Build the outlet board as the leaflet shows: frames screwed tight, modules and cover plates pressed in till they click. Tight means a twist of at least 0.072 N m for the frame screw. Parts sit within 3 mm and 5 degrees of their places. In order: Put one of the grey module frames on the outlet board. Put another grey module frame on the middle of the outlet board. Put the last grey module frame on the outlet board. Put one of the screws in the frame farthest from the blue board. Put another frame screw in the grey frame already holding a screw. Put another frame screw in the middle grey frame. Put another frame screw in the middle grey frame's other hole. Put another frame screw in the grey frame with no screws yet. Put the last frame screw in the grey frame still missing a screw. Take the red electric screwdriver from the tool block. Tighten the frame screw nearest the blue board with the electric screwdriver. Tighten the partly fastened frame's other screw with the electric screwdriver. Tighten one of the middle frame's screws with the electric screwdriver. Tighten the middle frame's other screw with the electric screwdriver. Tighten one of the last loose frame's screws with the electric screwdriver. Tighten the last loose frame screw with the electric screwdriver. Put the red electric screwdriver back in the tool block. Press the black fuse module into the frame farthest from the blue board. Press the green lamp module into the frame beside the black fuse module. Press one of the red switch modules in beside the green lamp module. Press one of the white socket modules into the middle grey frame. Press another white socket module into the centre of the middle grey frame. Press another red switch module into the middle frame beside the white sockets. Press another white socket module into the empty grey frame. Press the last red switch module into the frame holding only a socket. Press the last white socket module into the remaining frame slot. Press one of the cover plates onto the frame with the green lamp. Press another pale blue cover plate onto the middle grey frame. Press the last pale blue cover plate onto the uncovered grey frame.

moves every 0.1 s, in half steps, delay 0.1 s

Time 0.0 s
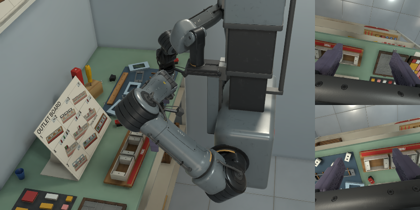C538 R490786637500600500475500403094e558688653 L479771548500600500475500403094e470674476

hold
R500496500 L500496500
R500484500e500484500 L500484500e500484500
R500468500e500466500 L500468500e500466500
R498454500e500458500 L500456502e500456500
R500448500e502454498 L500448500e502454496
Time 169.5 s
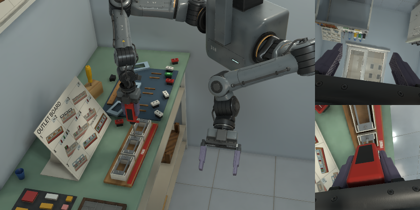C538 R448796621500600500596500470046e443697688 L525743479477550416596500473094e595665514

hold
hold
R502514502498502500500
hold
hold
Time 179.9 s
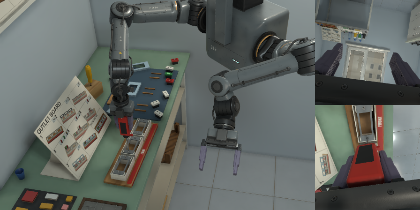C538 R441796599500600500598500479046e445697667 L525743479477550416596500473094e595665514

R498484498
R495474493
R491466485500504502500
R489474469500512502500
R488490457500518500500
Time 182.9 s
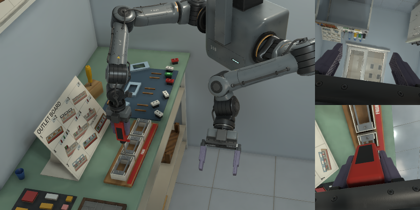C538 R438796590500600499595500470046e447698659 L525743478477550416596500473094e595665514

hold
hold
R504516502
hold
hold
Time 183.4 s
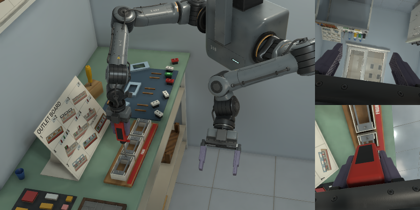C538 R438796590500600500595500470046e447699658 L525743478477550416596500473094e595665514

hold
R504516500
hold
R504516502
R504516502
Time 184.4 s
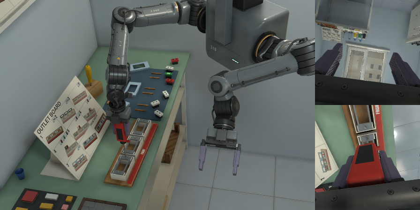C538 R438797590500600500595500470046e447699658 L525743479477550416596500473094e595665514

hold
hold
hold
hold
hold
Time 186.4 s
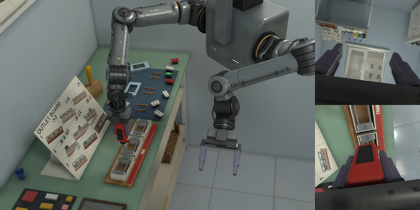C538 R438797590500600500596500471046e447699658 L525743478477550416596500473094e595665514

R502496500500488498500
R502492498500486498500
R502490500500486498500
R500488500
R498486500500498500500
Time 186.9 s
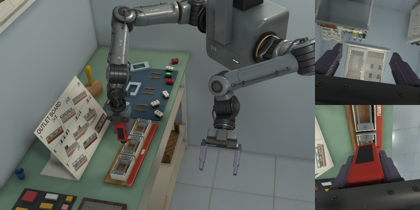C538 R439796590501600499598499481046e447698658 L525743479477550416596500473094e595665514

R497476492
R494468479500502500500e510480483
R485472452500508500500e521488454
R475484427500512502500e534504425
R476496419500514502500e543516412
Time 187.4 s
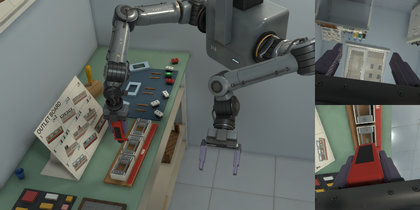C538 R436790583501600499598499478046e450695653 L525743479477550416596500473094e595665514

R477500425500514502500
R483508448500508502500
R489516471500504502500
R493512489
hold
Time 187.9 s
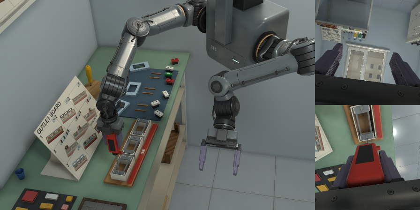C538 R432792568500600500595500470046e461701634 L525743479477550416596500473094e595665514

hold
R500498500
R500500500
R500504500
R500508500
R500510500
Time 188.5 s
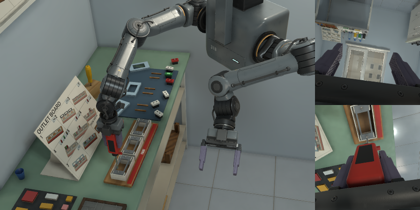C538 R432792568500600499595500470046e461702634 L525743479477550416596500473094e595665514

R500508500
R500506500
R500504500
R498504500
R498506500
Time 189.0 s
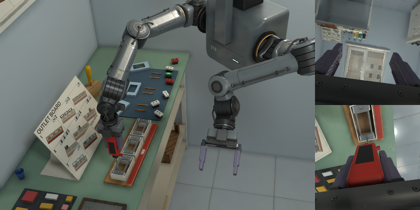C538 R432795568500600499595500470046e461703633 L525743479477550416596500473094e595665514

R500508500
R502510500
R502512502
R502514502
hold
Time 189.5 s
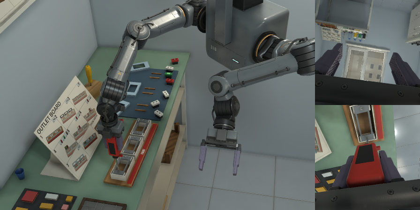C538 R432796568500600500595500470046e461704633 L525743478477550416596500473094e595665514

R502516502
hold
R504516502
hold
hold
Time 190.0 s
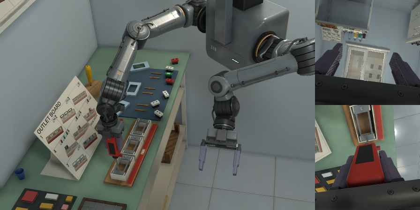C538 R432796568500600500595500470046e461704633 L525743478477550416596500473094e595665514

hold
hold
R502516502
hold
R504516502
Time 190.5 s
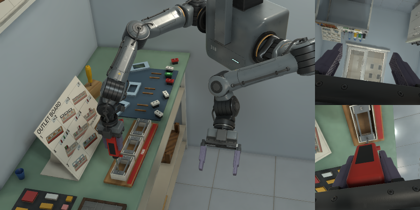C538 R432796568500600500595500470046e461704633 L525743478477550416596500473094e595665514

R504516502
R502516502
R502516502
hold
hold
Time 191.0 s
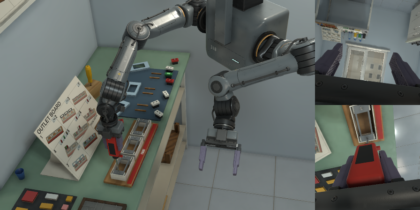C538 R432796568500600500595500470046e461704633 L525743478477550416596500473094e595665514

R502516502
hold
R504516502
hold
R504516502
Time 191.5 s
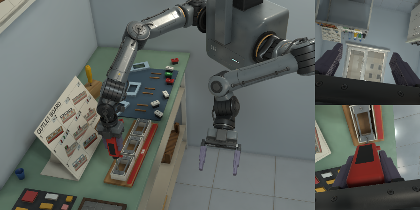C538 R432797568500600500595500470046e461704633 L525743478477550416596500473094e595665514

hold
R504516502
hold
hold
hold
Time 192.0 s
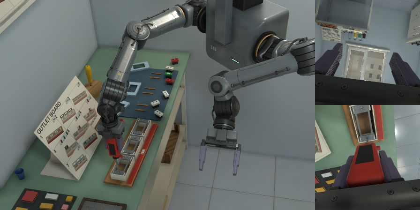C538 R432797568500600500595500470046e461704633 L525743478477550416596500473094e595665514

hold
hold
hold
hold
hold
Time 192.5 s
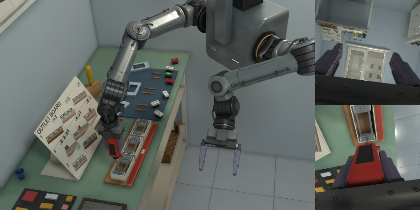C538 R432797568500600500596500472046e461704633 L525743478477550416596500473094e595665514

R502506502
R502500502498502500500
R502498500500496498500
R502496500500490498500
R502494500500486498500
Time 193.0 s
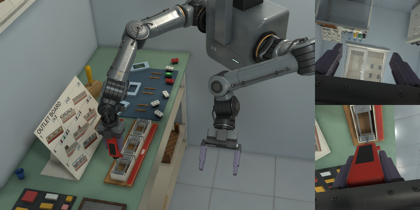C538 R432797568500600499596500473046e461704634 L525743479477550417596500473094e595665514

R502490500500486498500
R500488500
R498482500
R497466508500498500500
R498454520500500500500
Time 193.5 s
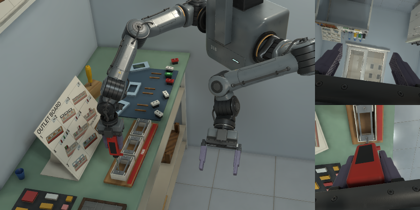C538 R432794568500600499598500481046e461702634 L525743479477550416596500473094e595665514

R495458552500504500500e464456563
R496470582500508500500e451458594
R494482602500510500500e449472608
R493492608500510498500e457482608
R493498608500510498500
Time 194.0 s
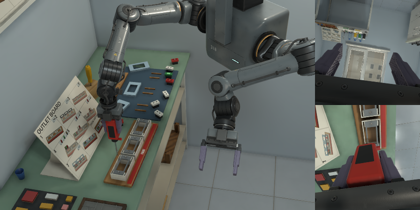C538 R431786585499600499597500477046e450693654 L525743479477550417596500473094e596665514

R493502610500510500500
R493502608500508500500
R492500606502508498500
R489500607502510498500e498496600
R489500607500510500500e504500601
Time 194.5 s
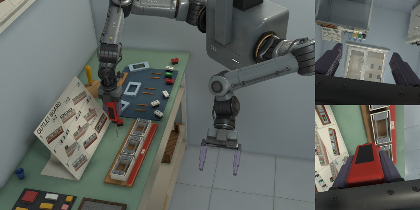C538 R429786612500600499595500469046e443692684 L525743479477550417596500473094e596665514

R485498607500510500500e510502599
R481496607502510500500e516504598
R476494604500510500500e521508591
R472496604500510500500e526510587
R466496601500510500500e527512575
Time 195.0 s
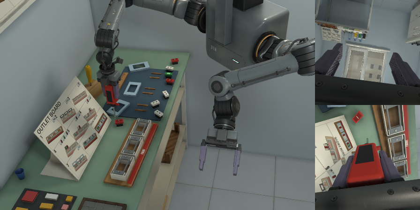C538 R425786642500600499592500460046e447693712 L525743479477550417596500473094e596665514

R460494599502508500500e527516569
R452496596502506500500e525514555
R445500591500504500500e522508542
R435500588500504500500
R429498585502504500500
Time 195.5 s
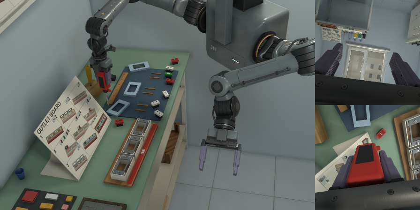C538 R412785673500600499588499453046e454696730 L525743479477550417596500473094e596665514

R424498579502504502500
R420498575500506502500
R417498572
R415498568502504500500e476494455
R417500564502504502500e471494443
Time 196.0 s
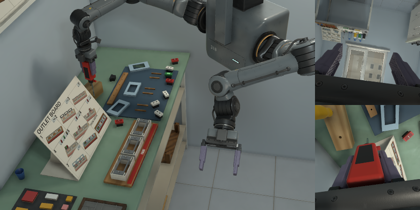C538 R393785693500600499586499449046e453698729 L525743479477550416596500473094e595665514

R422502559500504502500
R444510543
R466516523
R485512509
R494504501
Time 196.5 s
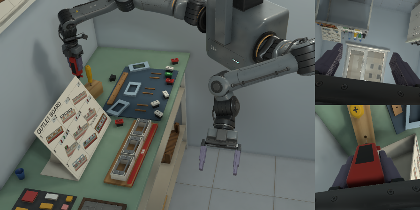C538 R374788709500600499585499447046e446701713 L525743478477550416596500473094e595665514

hold
hold
hold
hold
R500506502
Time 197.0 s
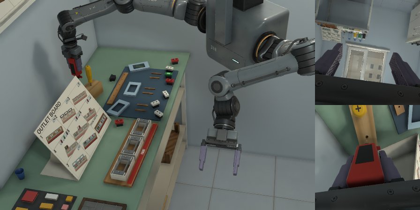C538 R373789709500600499585500447046e446701712 L525743478477550416596500473094e595665514

R500516504502502500500
R500522504
R498524500
R498534498
R498544498
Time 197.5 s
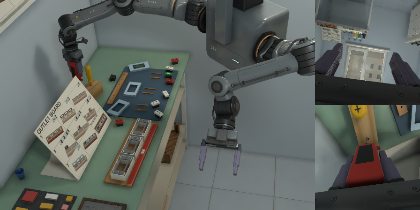C538 R373794709500600500584500446046e445704712 L525743479477550416596500473094e595665514

R500550498e495540491
R500550498e497542490
R500540500
R500522500
R500508498
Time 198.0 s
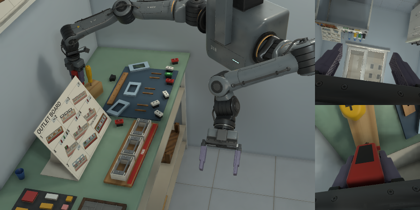C538 R373807709500600500584500446046e444713709 L525743478477550416596500473094e595665514

hold
hold
R500500500498500500520
hold
hold
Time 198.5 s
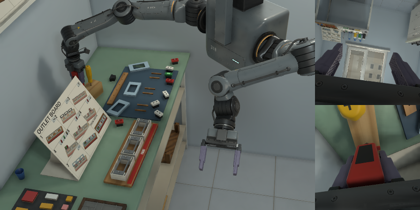C538 R373808709499600500584500446046e444714709 L525743479477550416596500473094e595665514

hold
hold
hold
hold
hold
R500488500
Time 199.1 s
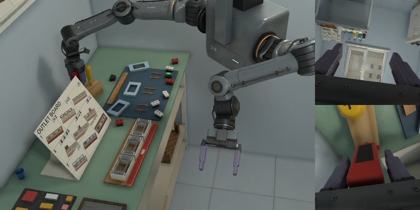C538 R373808709499600499584500446066e444714709 L525743479477550416596500473094e595665514

R500472500
R498452502
R498436502
R500428500
R502428500500500500489
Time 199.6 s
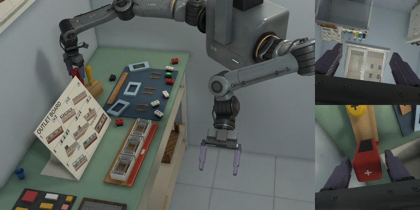C538 R373798709499600499584500446066e445708711 L525743479477550416596500473094e595665514

R503442506500496500500
R504462517500492498500
R506482525500480498500
R505496529500468500500
R507508535500464500500
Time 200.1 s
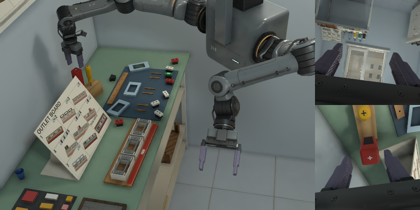C538 R373785711500600499587500451064e446702714 L525743479477550416596500473094e595665514

R506514537500464500500
R506516539502464500500
R506516539500462500500
R506516539500462500500
R508516541500464500500
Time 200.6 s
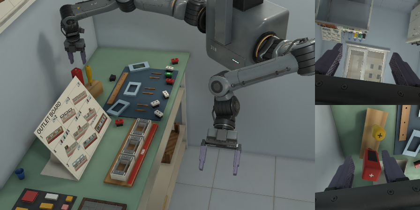C538 R375788722500600499599500488055e448703718 L525743479477550416596500473094e595665514

R512518539500464500500
R514518540500462500500e510508525
R514516538500462500500e509508527
R516514538500464500500e511508529
R521514536500464500500e517510534 Le496496498
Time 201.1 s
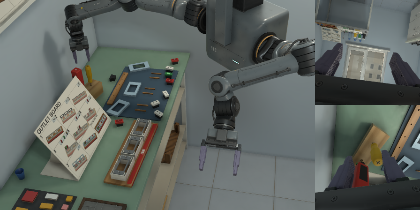C538 R379793734500600499597500524055e450705724 L525743479477550417596500473094e596665514

R525516537500462500500e517508534
R525516537500462500500e519508534
R527516537500464500500e521510536
R531516535500464500500
R533516533500462500500
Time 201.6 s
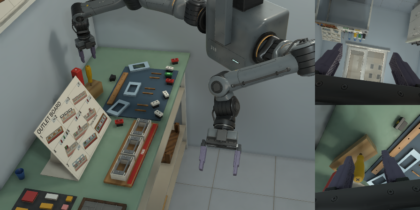C538 R384797743501600499584500554055e455707733 L525743478477550416596500473094e596665514

R535516532500462500500
R535514534500464502500
R535516532500464502500
R537520530500464500500
R535520528500464500500
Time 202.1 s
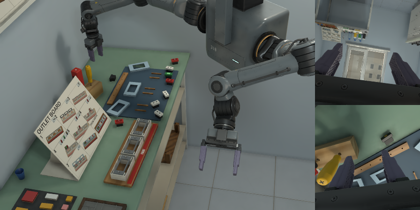C538 R395802753500600500557500582055e464709745 L525743479477550417596500473094e596665514

R532522525500462500500
R528524523500462500500
R526530519500466500500
R528552521500476500500
R528574521500488500500
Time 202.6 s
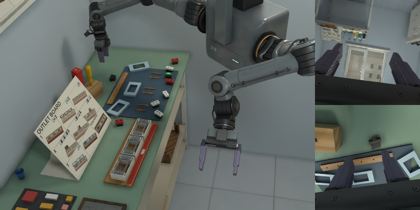C538 R403808760500600500524500597055e471712752 L525743479477550416596500473094e596665514

R521588514
R509590507e472518473
R502574502e476528476
R500558500500500500500
R500528500
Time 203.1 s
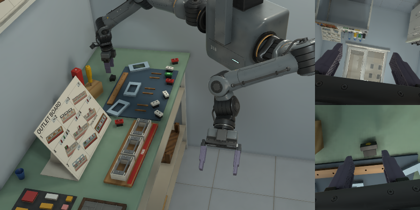C538 R407828763501600500519500598055e467717748 L525743478477550416596500473094e595665514

R496504500
hold
R500500500
R500504500
R500518504
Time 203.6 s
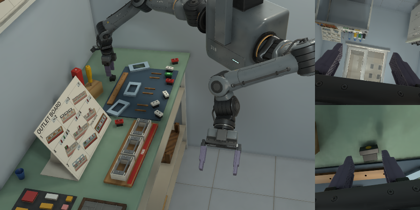C538 R407834763501600500519500598055e466718746 L525743479477550416596500473094e595665514

R499534506502498502500
R500536504
R500528504
R498518502
R498510500
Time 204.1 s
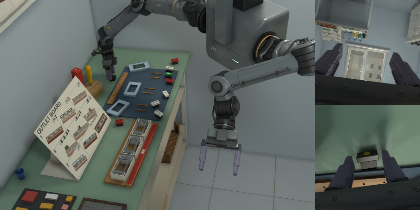C538 R407841764500600501518499598055e464723743 L525743478477550416596500473094e595665514

hold
R500502500
R500502500500500500460
R500500500500500500460
R500500500500500500460
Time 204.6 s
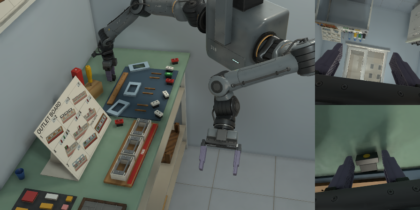C538 R407843764500600501518500598055e463724742 L525743479477550416596500473094e595665514

R500500500
hold
R500500500500500500460
R500498500500500500490
R500492500500500500490
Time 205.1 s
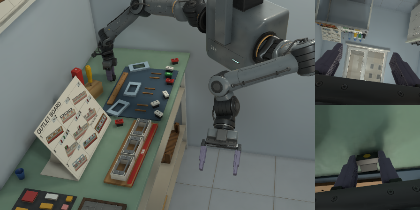C538 R407843764500600501518500598042e463724742 L525743479477550416596500473094e596665514

R500484498500500500490
R500472498
R498462500
R500464502
R502474502
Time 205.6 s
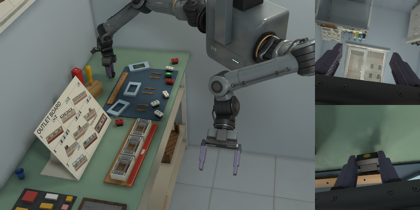C538 R407836764499600501518499598042e465720745 L525743479477550416596500473094e596665514

R500486500
hold
hold
hold
R507498491500506500500
R514496477500514500500
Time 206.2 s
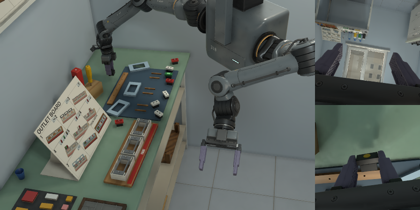C538 R407833764500600501518500598042e466718747 L525743479477550416596500473094e596665514

R526498464500524500500
R535500453500530500500
R537500447498532500500
R535500447498534500500
R535500449500536498500
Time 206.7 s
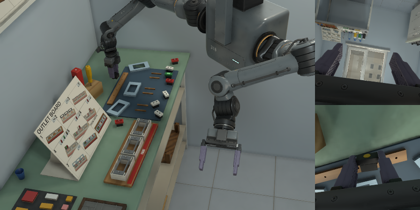C538 R413833755499600501537500593042e473715753 L525743479477550416596500473094e596665514

R533500447500534498500
R533500447498534500500
R536500445498534500500
R538500445500534500500
R540500444500534500500
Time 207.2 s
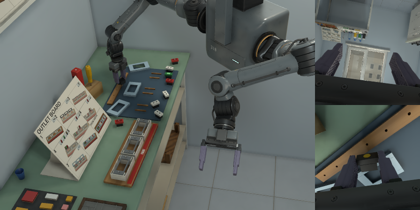C538 R424833739500600500568500573042e477713756 L525743479477550416596500473094e596665514

R540500446500534500500
R537500449500534500500
R535500449498536500500
R535502449498536498500
R535502447500534498500
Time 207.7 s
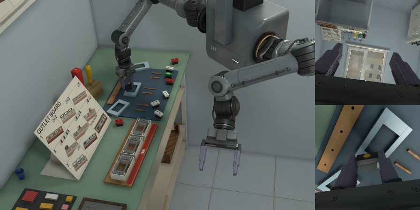C538 R435832724500600500589500546042e479713758 L525743479477550416596500473094e595665514

R536500445500534500500
R535498447500534500500
R533500451500534500500
R530504459498532500500
R525510466498528500500
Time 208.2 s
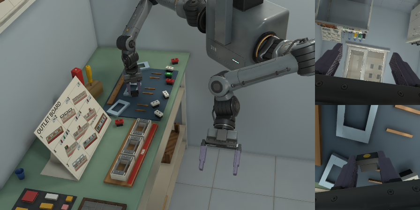C538 R445833709500600500599500514042e476714756 L525743479477550416596500473094e595665514

R518520476500516500500
R512526483
R507518493
hold
hold
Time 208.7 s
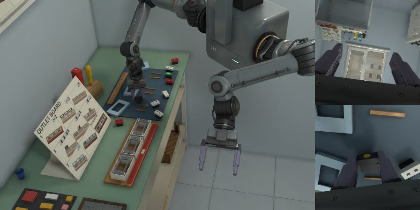C538 R450837703500600500600500501042e472716752 L525743478477550416596500473094e595665514

R500500500
R500502500
R500508500502502498500
R498512500
hold
